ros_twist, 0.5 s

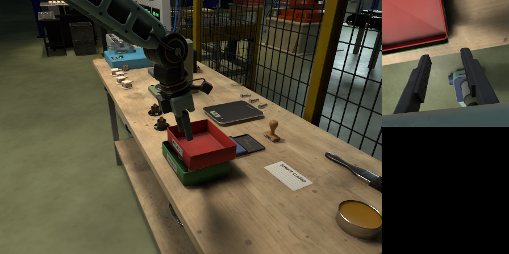R 704 110 166, 20 0 -98, 0 -100 0, 40. Camera 450 -480 528, 37 81 -46, 91 -41 0

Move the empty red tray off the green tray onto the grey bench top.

twist: {linear: {x: 0.107, y: -0.006, z: -0.061}, angular: {x: -0.01, y: -0.20, z: 0.00}}
gripper: {position: 0.040}
